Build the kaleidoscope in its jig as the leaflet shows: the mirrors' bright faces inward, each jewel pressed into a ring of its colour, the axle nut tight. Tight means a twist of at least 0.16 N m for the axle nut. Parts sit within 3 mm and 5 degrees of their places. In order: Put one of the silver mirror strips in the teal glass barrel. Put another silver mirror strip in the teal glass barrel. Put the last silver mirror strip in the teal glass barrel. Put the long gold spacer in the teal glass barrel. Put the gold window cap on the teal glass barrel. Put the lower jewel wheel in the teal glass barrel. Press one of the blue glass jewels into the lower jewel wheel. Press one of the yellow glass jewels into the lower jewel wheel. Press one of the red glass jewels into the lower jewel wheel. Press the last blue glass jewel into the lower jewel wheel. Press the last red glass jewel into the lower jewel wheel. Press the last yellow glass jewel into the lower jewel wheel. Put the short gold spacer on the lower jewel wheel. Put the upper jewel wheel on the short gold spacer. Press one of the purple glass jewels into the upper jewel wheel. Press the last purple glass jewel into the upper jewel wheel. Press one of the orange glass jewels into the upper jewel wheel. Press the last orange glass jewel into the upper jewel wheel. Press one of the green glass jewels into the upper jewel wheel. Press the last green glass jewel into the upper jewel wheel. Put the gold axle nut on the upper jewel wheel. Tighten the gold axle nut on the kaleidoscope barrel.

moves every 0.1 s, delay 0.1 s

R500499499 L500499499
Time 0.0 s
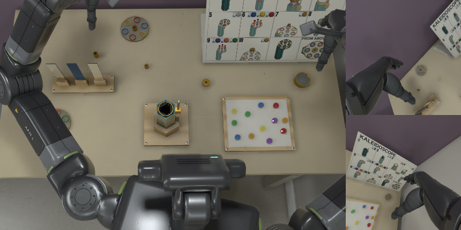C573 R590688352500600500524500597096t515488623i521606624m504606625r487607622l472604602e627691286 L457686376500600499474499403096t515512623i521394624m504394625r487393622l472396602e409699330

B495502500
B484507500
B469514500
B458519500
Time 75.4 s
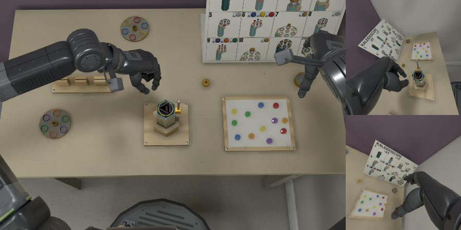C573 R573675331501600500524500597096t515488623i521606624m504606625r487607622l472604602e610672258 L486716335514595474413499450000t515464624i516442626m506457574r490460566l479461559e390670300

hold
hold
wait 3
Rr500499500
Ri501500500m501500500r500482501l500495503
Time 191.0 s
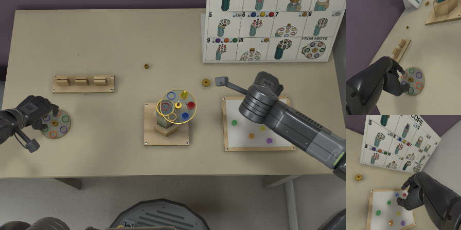C573 R563742341501600500551499586015t515526624i515568625m506544574r490540566l479539560e607681264 L408761326499600499444499417018t514476624i515430625m507457574r490459566l478461559e357703240

R525530505500507500500
R516531503
R507529501
R503524500
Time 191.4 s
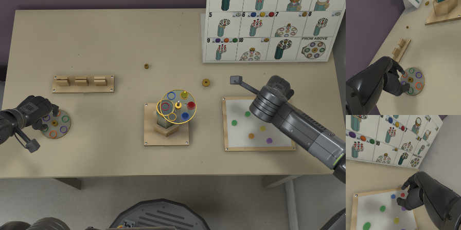C573 R574757344501600499559500580015t515526624i515568625m506544574r490540566l479539560e608689264 L408761326499600499444499417018t514476624i515430625m507457574r490459566l478461559e357703240

R501516499501500500500
R501508499
R500503499
hold
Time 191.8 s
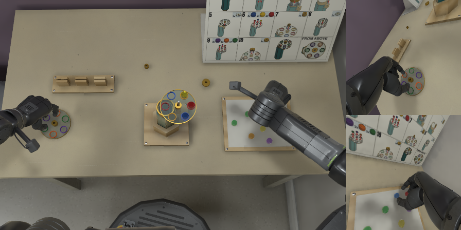C573 R574763344501600500559499580015t515526624i515568625m506544574r490540566l479539560e608691264 L408761326499600499444499417018t514476624i515430625m507457574r490459566l478461559e357703240

hold
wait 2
R501500499
R501502499
R501505499
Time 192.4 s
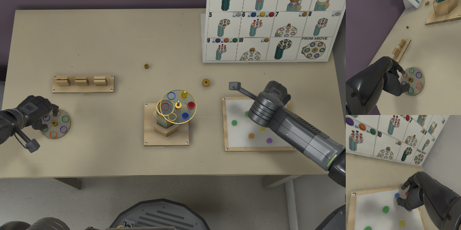C573 R574763344501600500559499580015t515526624i515568625m506544574r490540566l479539560e608692264 L408761326499600499444499417018t514476624i515430625m507457574r490459566l478461559e357703240

R500506499
R500505499
R501505499
R501505500
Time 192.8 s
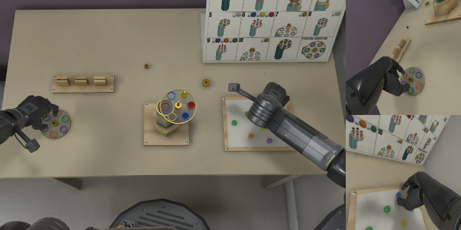C573 R574766343501600500559499580015t515526624i515568625m506544574r490540566l479539560e608693264 L408761326499600499444499417018t515476624i515430625m507457574r490459566l478461559e357703240

R501504500
R501502499
hold
R501500499
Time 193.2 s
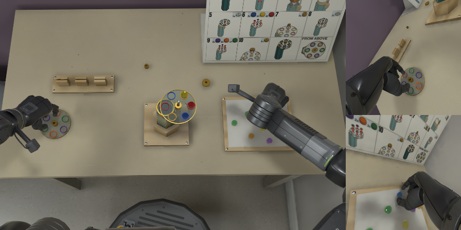C573 R574767344501600500559499580015t515526624i515568625m506544574r490540566l479539560e607694264 L408761326499600499444499417018t515476624i515430625m507457574r490459566l478461559e357703240

R501501499
hold
R500501499
R500501500
